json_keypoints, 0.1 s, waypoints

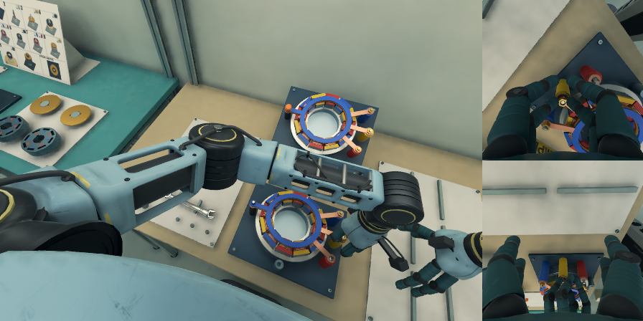R 351 -291 987, 0 26 -97, -100 1 0, 112, tips 19 -66 132, 19 66 131, -19 66 131, -19 -66 131. L 339 -165 972, -6 -6 -100, -68 73 0, 9, tips 19 12 131, 19 -12 131, -19 -13 132, -19 13 132. Base. Camera 119 24 1530, 51 21 -83, 38 -93 0
{"right": {"points": [351.0, -321.5, 1102.8, 417.0, -291.4, 986.7, 285.3, -290.0, 986.9], "thumb": [18.9, -66.4, 131.5], "index": [18.6, 65.7, 131.4], "middle": [-18.6, 65.7, 131.4], "ring": [-18.6, -65.9, 131.1]}, "left": {"points": [346.1, -157.8, 1091.3, 329.0, -154.6, 971.7, 348.4, -175.5, 971.7], "thumb": [18.8, 12.4, 130.8], "index": [18.6, -12.3, 130.9], "middle": [-18.6, -13.0, 131.9], "ring": [-18.6, 13.5, 131.6]}, "base": [0.0, 0.0, 0.000]}

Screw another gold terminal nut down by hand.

{"right": {"points": [350.2, -320.8, 1103.0, 416.8, -291.4, 987.1, 285.2, -289.9, 986.6], "thumb": [19.0, -66.3, 131.6], "index": [18.6, 65.6, 131.5], "middle": [-18.6, 65.6, 131.5], "ring": [-18.6, -66.6, 131.2]}, "left": {"points": [345.0, -157.0, 1091.6, 329.1, -149.8, 972.1, 342.7, -174.5, 972.1], "thumb": [18.8, 12.6, 130.9], "index": [18.6, -12.7, 130.7], "middle": [-18.6, -9.1, 129.9], "ring": [-18.6, 7.3, 129.5]}, "base": [0.3, 0.3, 0.001]}
